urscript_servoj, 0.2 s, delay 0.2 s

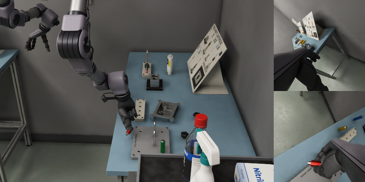R joints -47 7 93 -10 -41 -25, 12 -378 60, -38 -52 -76, 70 38 -61, 5, tips 15 31 124, 21 56 126, 5 45 62, -12 43 55, -28 40 51. L joints 17 12 69 155 89 -95, 473 367 156, -9 -3 -100, -1 -100 3, 96, tips 15 12 123, 26 -105 124, 5 -106 125, -16 -106 122, -40 -102 103. Torso joints 751. Base. Camera -1109 -821 898, 83 30 -48, 34 -94 0
servoj([-0.8275, 0.1288, 1.6270, -0.1720, -0.7078, -0.4410]) # right
rq_move(242) # right
set_thumb([0.015, 0.031, 0.124]) # right
set_index([0.021, 0.056, 0.126]) # right
set_middle([0.005, 0.045, 0.062]) # right
set_ring([-0.012, 0.043, 0.055]) # right
set_little([-0.028, 0.040, 0.051]) # right
servoj([0.2998, 0.2008, 1.2025, 2.7140, 1.5474, -1.6593]) # left
rq_move(0) # left
set_thumb([0.015, 0.012, 0.123]) # left
set_index([0.026, -0.105, 0.124]) # left
set_middle([0.005, -0.106, 0.125]) # left
set_ring([-0.016, -0.106, 0.122]) # left
set_little([-0.040, -0.102, 0.103]) # left
set_torso([0.751])
set_base([0.000, 0.000, 0.0000])

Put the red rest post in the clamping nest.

servoj([-0.8513, 0.0840, 1.5014, -0.6643, -0.6086, 0.1497]) # right
rq_move(255) # right
set_thumb([0.020, 0.052, 0.116]) # right
set_index([0.019, 0.035, 0.116]) # right
set_ring([-0.012, 0.042, 0.056]) # right
set_little([-0.027, 0.040, 0.051]) # right
set_base([0.000, 0.000, -0.0004])
